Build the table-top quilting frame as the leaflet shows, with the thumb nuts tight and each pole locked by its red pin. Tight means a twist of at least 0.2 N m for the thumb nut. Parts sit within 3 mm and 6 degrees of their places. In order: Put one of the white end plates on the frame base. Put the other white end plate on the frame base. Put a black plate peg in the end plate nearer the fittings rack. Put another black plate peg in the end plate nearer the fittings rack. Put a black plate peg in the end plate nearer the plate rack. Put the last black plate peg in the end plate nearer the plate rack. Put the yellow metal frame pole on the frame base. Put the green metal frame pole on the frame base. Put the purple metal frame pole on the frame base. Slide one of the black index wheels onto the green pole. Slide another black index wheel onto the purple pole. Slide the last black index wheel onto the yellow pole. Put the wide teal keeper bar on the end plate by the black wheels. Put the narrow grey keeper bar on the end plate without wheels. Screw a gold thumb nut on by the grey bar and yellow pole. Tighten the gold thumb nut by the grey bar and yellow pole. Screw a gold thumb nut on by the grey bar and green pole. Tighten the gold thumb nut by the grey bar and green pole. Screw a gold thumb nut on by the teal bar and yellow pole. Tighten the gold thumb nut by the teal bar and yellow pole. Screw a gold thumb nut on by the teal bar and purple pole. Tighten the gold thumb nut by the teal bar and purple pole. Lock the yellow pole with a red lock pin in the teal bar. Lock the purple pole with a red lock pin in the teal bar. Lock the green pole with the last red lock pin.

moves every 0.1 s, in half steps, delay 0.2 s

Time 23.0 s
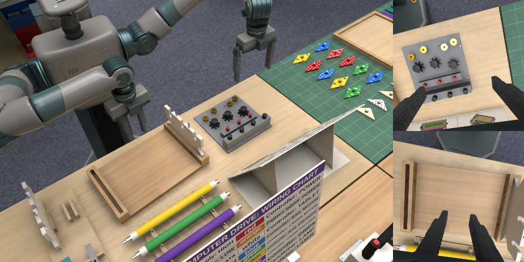C549 R435711429501600500580500560042e360652394 L539705494500600500588500548128e519641577

R400500435
R402500434
R400502433500502500500
R400502433e394522488
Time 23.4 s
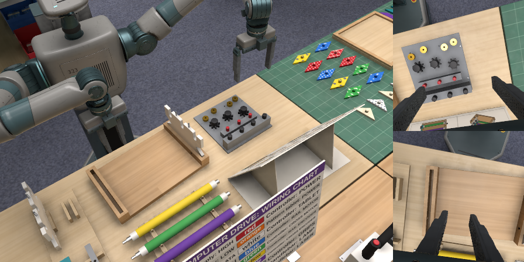C549 R419711418500600500581500559042e342654388 L539705494500600500588500548128e519641577

R400502433
R400500433499502502500
R400498435
R400498435e400522505
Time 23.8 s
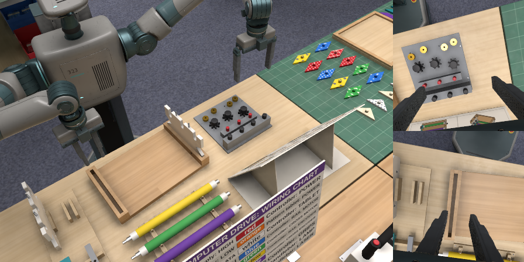C549 R403712407501600500581499559042e324658385 L539705494500600500588500548128e519641577

R398498433
R398500432500502500500
R400500433
R402500432e412526521
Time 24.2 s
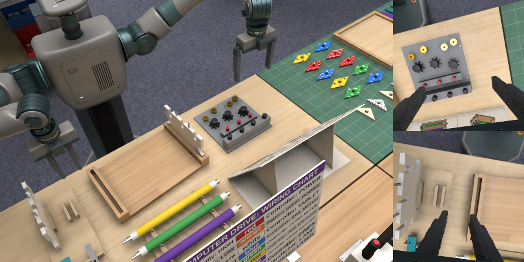C549 R387711395500600500581500558042e306662386 L539705494500600500588500548128e519641577

R402500432498502501500
R405502436
R411506443
R427520457499502502500
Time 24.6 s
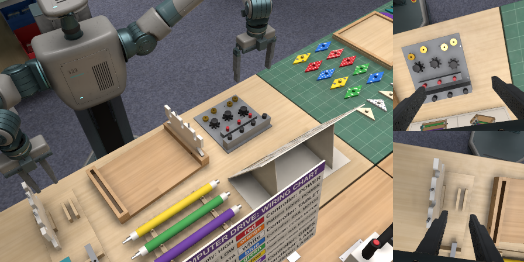C549 R371712384501600500582499557042e291667389 L539705494500600500588500548128e519641577

R446536468
R468552481
R485564491e480526503
R493572498
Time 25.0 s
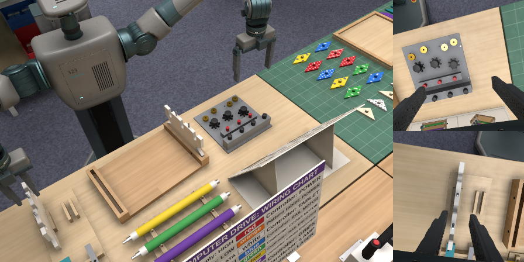C549 R359716376500600500583500556042e280672392 L539705494500600500588500548128e519641577

R496578501500500500503
R499580502
R499580502499500498497
R499576502
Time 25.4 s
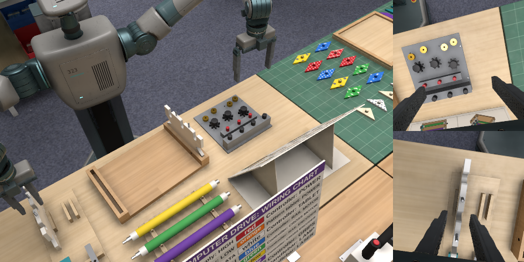C549 R358728375499600500583500556045e277677392 L539705494500600500588500548128e519641577

R497568503
R499554504
R499540504500500500500
R501522502
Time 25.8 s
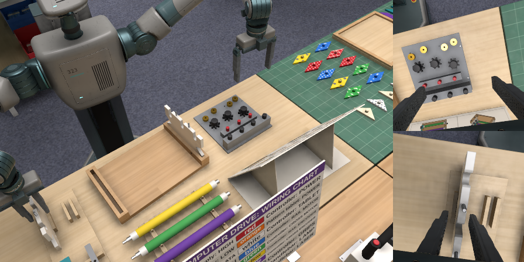C549 R358741376500600500583500556041e276683392 L539705494500600500588500548128e519641577

R499510502
hold
hold
hold
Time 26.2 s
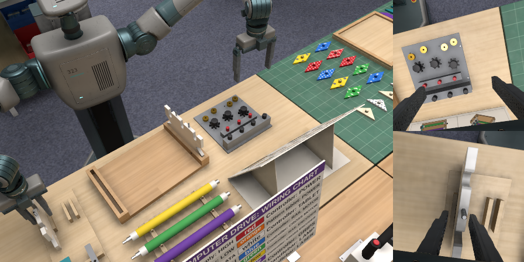C549 R358745376500600500583500556041e275685392 L539705494500600500588500548128e519641577

R498498501500500500460
hold
hold
hold
hold
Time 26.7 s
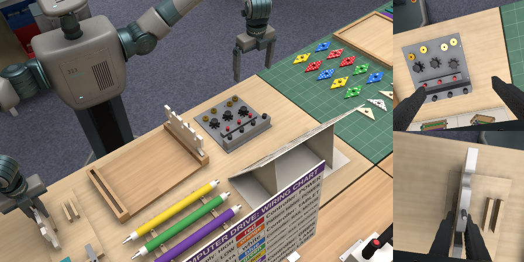C549 R358745376500600500583500556012e275685392 L539705494500600500588500548128e519641577

hold
R498486501
R498470501e504482499
R501450502
R501436502
R501430504
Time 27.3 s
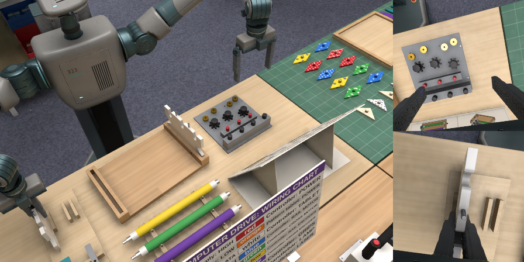C549 R358743376500600500583500556012e275685392 L539705493500600500588500548128e519641577

R501428502
R503430503
R506436507
R520448513
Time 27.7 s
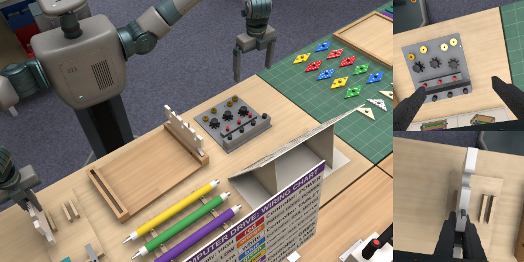C549 R359732376500600500583500556012e276680392 L539705494500600500588500548128e519641577

R537462523500498500500e538474488
R563476535498496499500
R580486545
R592492553498496499500
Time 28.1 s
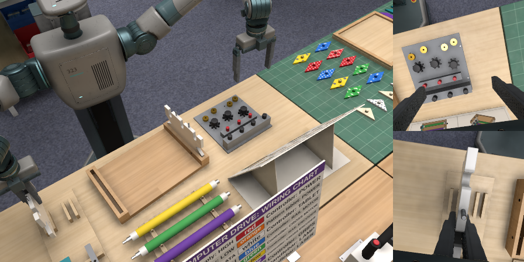C549 R363724378500600500583500556012e280676391 L539705494500600500588500548128e519641577

R595498556499496498500e588478471
R595500556499496498500
R593500556499496498500
R595500554499496498500
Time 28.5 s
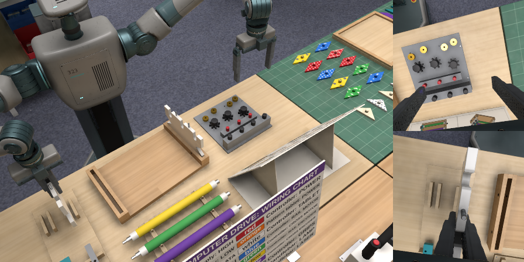C549 R378723386500600499581501558012e292672387 L539705494500600500588500548128e519641577

R595500554499496498500e599484485
R587500550499496498500
R575500542499496498500
R556502533
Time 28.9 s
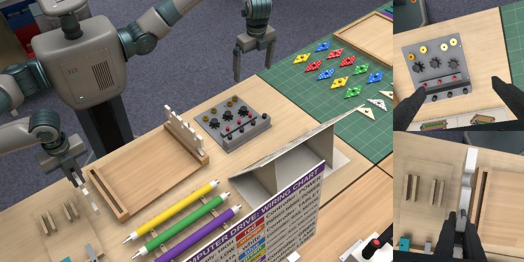C549 R394724395501600498580500560012e308669383 L539705494500600500588500548128e519641577

R538506525
R521512517
R511518512
R505522505
